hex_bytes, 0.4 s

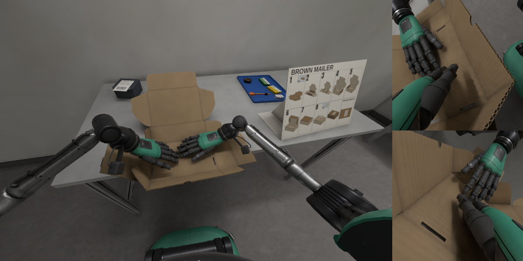R 27 510 302, -29 96 -5, -93 -30 -24, 27, tips 56 104 74, 26 141 100, 3 151 105, -18 144 98, -40 123 85. L -164 455 221, -25 96 -9, -90 -27 -35, 31, tips 55 -104 74, 27 -144 97, 6 -155 100, -17 -145 98, -40 -122 85. Base. Head -8 40. Camera 1272, 1 75 66, 100 -2 0

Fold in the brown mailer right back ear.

8B95DD5818268998CFD998008008008078427B88018297F17FC8157F18008008008047E8851800800800B148008008008017F27E57F6808812800800800800800800800800800800800
